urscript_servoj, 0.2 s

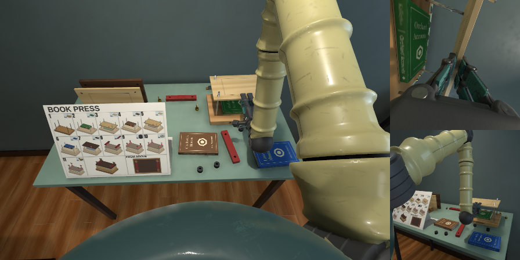R joints 117 11 -12 131 -4 106 -85, 672 -394 156, 98 -19 2, -2 0 100, 9. Torso joints 679. Head -14 52. Camera 124 -20 721, 60 -15 -78, -25 -97 0
servoj([2.0395, 0.1874, -0.2085, 2.2887, -0.0730, 1.8487, -1.4875])
rq_move(235)
set_torso([0.679])
set_head([-0.2513, 0.9021])

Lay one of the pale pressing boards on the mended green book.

servoj([2.0154, 0.1962, -0.1972, 2.2756, -0.0737, 1.8622, -1.4964])
rq_move(255)
set_torso([0.678])
